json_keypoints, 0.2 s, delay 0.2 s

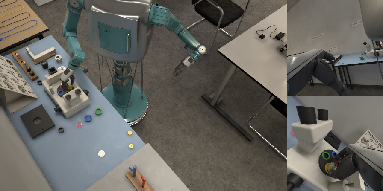R 351 -241 121, 0 0 -100, 78 -63 0, 14, tips 12 27 124, 17 67 125, 6 45 63. L 45 399 150, 46 -58 -67, -83 -1 -55, 96, tips 15 12 123, 21 -106 124, 4 -106 125. Base. Camera 1150 403 1471, -54 -10 -84, -27 96 6
{"right": {"points": [351.7, -241.1, 240.7, 338.2, -230.1, 120.7, 364.5, -251.3, 120.6], "thumb": [12.1, 27.4, 124.4], "index": [17.1, 67.5, 125.2], "middle": [6.1, 44.8, 63.0]}, "left": {"points": [-9.7, 469.0, 231.1, -3.1, 398.7, 118.0, 93.5, 400.1, 182.3], "thumb": [15.2, 12.0, 123.1], "index": [21.2, -105.7, 124.2], "middle": [4.1, -106.2, 125.3]}, "base": [0.0, 0.0, 0.000]}

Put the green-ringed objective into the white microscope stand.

{"right": {"points": [351.7, -241.0, 240.6, 336.0, -228.2, 120.7, 366.8, -252.9, 120.5], "thumb": [14.0, 22.3, 124.3], "index": [15.2, 70.4, 125.2], "middle": [6.1, 43.5, 73.6]}, "base": [-0.2, 0.0, 0.000]}
